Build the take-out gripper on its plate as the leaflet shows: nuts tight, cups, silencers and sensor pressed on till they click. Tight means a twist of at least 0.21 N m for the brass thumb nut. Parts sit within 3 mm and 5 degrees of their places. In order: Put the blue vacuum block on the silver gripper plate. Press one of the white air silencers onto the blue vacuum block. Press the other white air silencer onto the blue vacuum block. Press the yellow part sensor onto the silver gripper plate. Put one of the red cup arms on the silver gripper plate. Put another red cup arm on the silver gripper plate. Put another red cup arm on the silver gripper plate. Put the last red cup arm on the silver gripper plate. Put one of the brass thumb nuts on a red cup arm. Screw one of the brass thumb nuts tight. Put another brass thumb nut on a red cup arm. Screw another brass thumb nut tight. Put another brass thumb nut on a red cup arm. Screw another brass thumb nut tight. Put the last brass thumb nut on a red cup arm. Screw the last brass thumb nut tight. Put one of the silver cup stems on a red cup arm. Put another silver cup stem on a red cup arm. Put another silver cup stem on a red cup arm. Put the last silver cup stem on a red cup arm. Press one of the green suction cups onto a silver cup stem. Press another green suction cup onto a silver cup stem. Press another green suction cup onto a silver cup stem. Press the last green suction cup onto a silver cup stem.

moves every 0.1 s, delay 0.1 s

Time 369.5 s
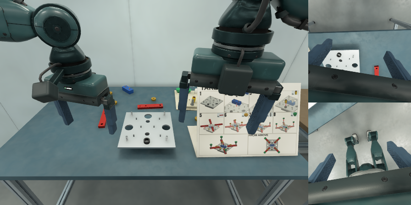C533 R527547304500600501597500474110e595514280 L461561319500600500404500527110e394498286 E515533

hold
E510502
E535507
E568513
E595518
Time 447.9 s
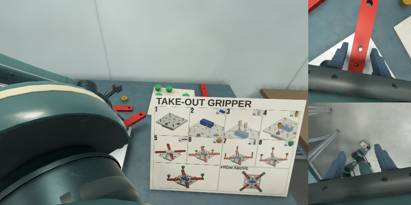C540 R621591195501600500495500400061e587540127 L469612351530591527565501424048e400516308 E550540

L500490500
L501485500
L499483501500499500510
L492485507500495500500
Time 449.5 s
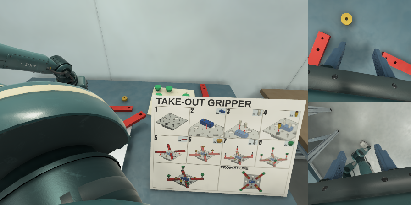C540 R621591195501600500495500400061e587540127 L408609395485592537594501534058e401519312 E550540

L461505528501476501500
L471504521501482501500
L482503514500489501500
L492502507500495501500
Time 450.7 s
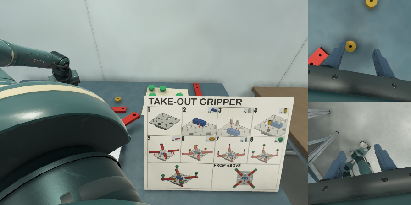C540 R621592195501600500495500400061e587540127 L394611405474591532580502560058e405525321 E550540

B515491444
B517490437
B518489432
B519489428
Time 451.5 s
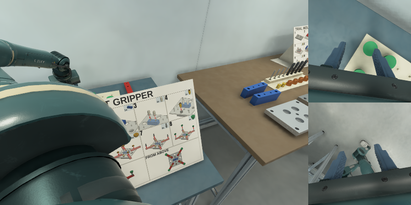C540 R621591195501600500495500400061e587540127 L394612405474591531580502560058e405525321 E550540

B517490436
B515491444
B513492452
B510494462
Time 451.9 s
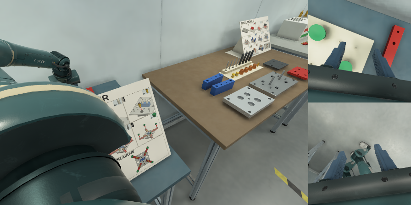C540 R621592195501600500495500400061e587540127 L394611405474591531580502560058e404525321 E550540

B507496473
B504498484
hold
hold
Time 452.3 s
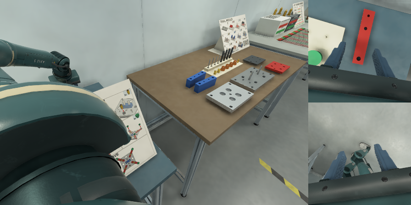C540 R621592195501600500496500400061e587540127 L394611405474591531580502560058e404525321 E550540

hold
hold
hold
L501506501
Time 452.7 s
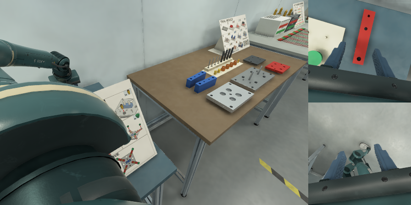C540 R621592195501600500495500400061e587540127 L394612405474591531580502560058e405525321 E550540

L502512501
L504518502500501500500
L505521502
L504523502
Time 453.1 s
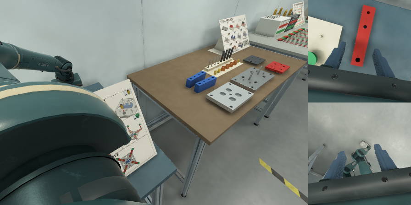C540 R621592195501600500495500400061e587540127 L395619406474591532580502559058e406528325 E550540

L502522502
L501518501
L500512500
L500506499
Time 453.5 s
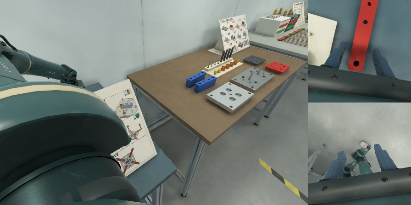C540 R621591195501600500495500400061e587540127 L396627406474591532580502559058e409531328 E550540

hold
hold
L500500500500500500460
L500500500500500500460
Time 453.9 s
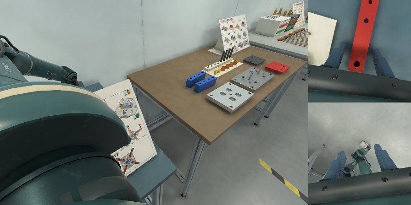C540 R621592195501600500495500400061e587540127 L396627406474591532580502559052e409531328 E550540

L500500500500500500460
L500500500500500500460
L500500500500500500466
hold
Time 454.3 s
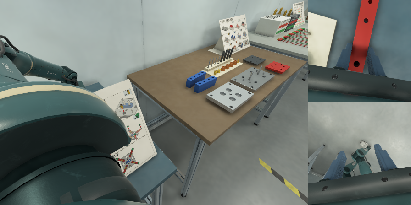C540 R621592195501600500495500400061e587540127 L396627406474591532580502559031e409531328 E550540

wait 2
L500494500
L500487500
L500478500
L501473500
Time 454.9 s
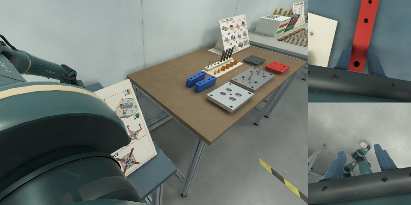C540 R621591195501600500495500400061e587540127 L396624406474591532580502559031e408529326 E550540

L500471500
L501474500e493493489
L501481500
L501487501
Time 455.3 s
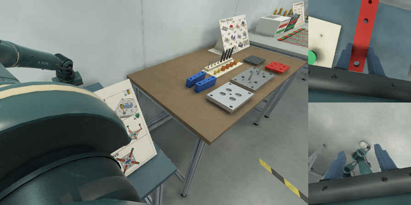C540 R621591195501600500495500400061e587540127 L396612406474591532580502559031e405525322 E550540

L500494500
L500498500
hold
hold
L503498496
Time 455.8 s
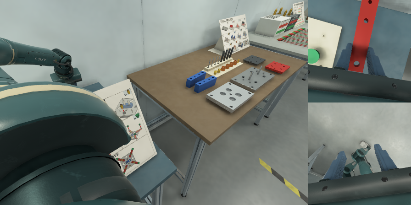C540 R621591195501600500495500400061e587540127 L396610406474591532580502559031e405525321 E550540

L507496491
L510493486
L512492484
L510494487
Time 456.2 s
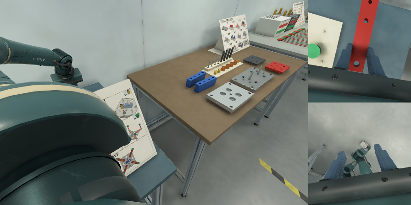C540 R621591195501600500495500400061e587540127 L400608401474591532580502559031e403521317 E550540

L507496492
L503498496
hold
hold
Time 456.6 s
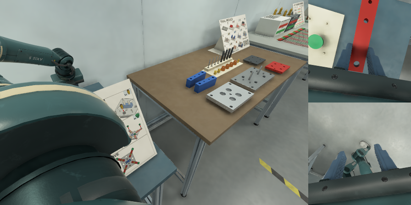C540 R621591195501600500495500400061e587540127 L402606398474591532580502559031e403519316 E550540

hold
B498500500
B494501501
B488502501
B482502501
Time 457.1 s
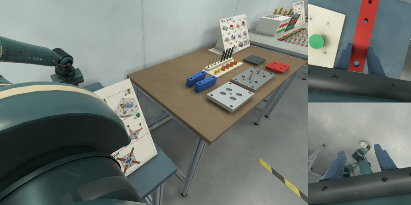C540 R621591195501600500495500400061e586540127 L402606398474591532580502559031e402519315 E550540

B476503502
B470503502
B464504502
B458505503
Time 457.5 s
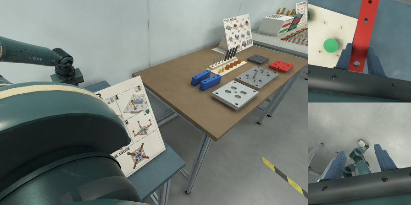C540 R621591195501600499495500400061e585540126 L402606398474591532580502559031e400519314 E550540

B454506504
B450506504
B446506504
B442506504
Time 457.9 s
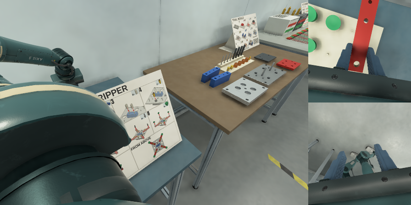C540 R621591195501600500496500400061e584540125 L402606398474591532580502559031e400519314 E550540

B438507504
B434508504
B432508505
B431508505
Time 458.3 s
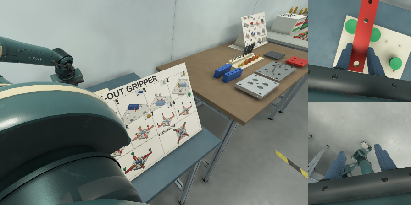C540 R621591195501600500496500400061e584540125 L402606398474591532580502559031e399519313 E550540

B431508505
B429508505
B430508505
B429508505
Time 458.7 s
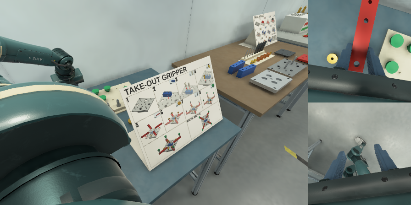C540 R621591195501600500495500400061e584540125 L402606398474591532580502559031e399519314 E550540

B430508505
B432508505
B434508505
B436508504
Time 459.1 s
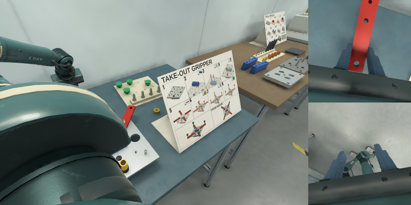C540 R621591195501600500495500400061e584540125 L402606398474591532580502559031e399519314 E550540

B439507504
B442506504
B447506504
B452506504
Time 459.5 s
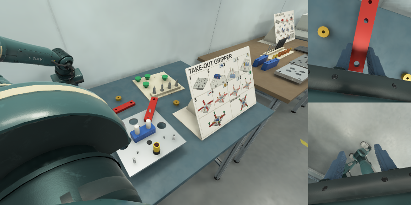C540 R621591195501600500495500400061e585540126 L402606398475591532580502559031e400519314 E550540

B456505503
B461505503
B466504502
B472503502
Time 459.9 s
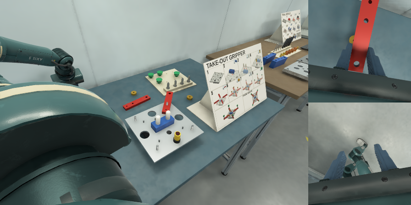C540 R621591195501600500495500400061e586540126 L402606398475591532580502559031e401519315 E550540

B478502501
B484502501
B490502501
hold
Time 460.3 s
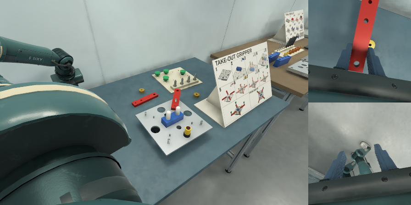C540 R621591195501600500495500400061e587540127 L402606398474591532580502559031e402519316 E550540

hold
hold
hold
hold
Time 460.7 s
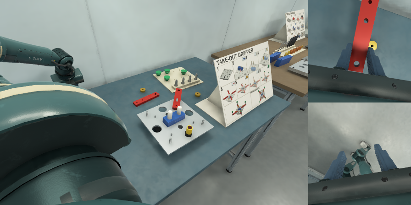C540 R621591195501600500495500400061e587540127 L402606398474591532580502559031e403519316 E550540

L507499498501506500500
L516498496501513499500
L525497492500522499500
L533497490500530500500
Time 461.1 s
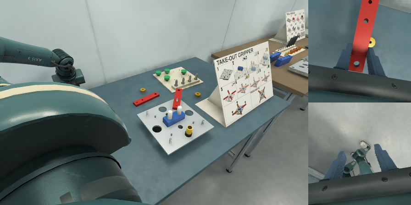C540 R621591195501600500495500400061e587540127 L407606397480591536588501547031e402517313 E550540

L541496488500537500500
L547495486500541500500e493501486
L550495485500543500500
L551496484500545499500
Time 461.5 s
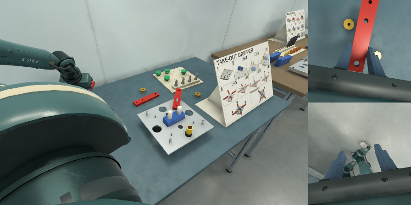C540 R621591195501600500495500400061e587540127 L426604391503591540600501491031e399517308 E550540

L549495484500545499500
L549494483500545500500e495516500
L549494481500545500500
L548494480500544500500
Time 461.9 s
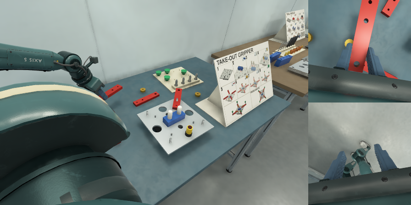C540 R621591195501600500495500400061e587540127 L448602383528592529571501429031e398523308 E550540

L548494481500544500500
L547494481500544499500
L540495483500539499500
L533495485500533499500e511515521
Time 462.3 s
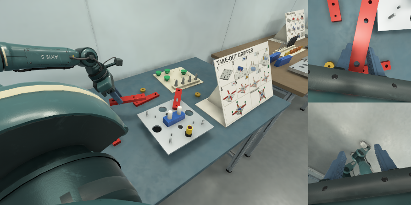C540 R621591195501600500495500400061e587540127 L469600374540591505512501401031e401529317 E550540

L524496488500525500500
L516498492500516500500
L508503496500508499500
L502508499
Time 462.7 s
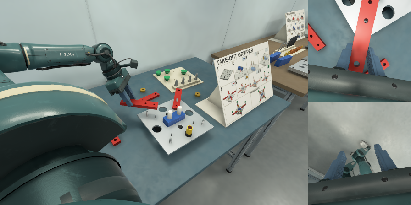C540 R621591195501600500495500400061e587540127 L479599369540591492478501402031e405532323 E550540

L500508500
L500505500
L500503500
hold
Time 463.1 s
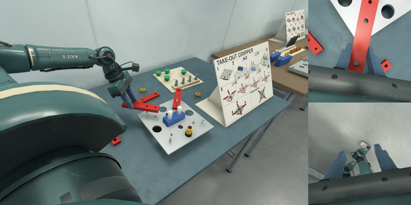C540 R621591195501600500495500400061e587540127 L479602369540591491478501403031e405532324 E550540

hold
hold
L500500499
L500502499
L500505499
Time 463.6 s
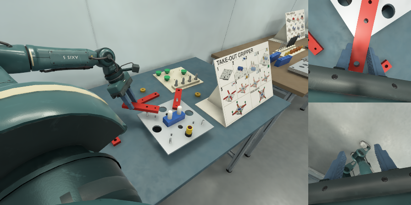C540 R621591195501600500495500400061e587540127 L479603369540591491478501403031e405532324 E550540

L500505500
L500505500
L499505500
L499505500
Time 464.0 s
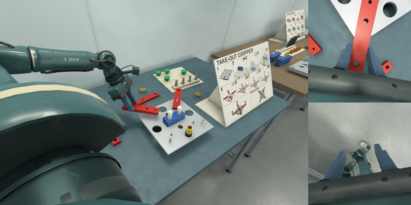C540 R621591195501600500495500400061e587540127 L479605369540591491478501403031e405532324 E550540

L500505499
L500506499
L500506499
L500505500500500500500
